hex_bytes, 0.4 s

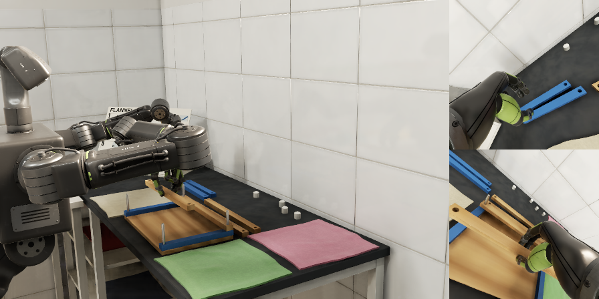R -181 430 1431, 4 100 0, 88 -3 47, 16, tips 15 31 124, 23 62 125, 6 62 125, -10 43 56, -22 42 51. L -135 431 1813, 0 100 0, -87 0 -49, 31, tips 15 -24 124, 24 -70 126, 7 -70 125, -10 -40 66, -22 -39 59. Base. Camera 549, -1 21 98, 100 3 0

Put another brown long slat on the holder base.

7EF5BC82D800800800FB8800800800800800800800800800800800800800800800800800800800800800AD4800800800800800800800800800800800800800800800800800800
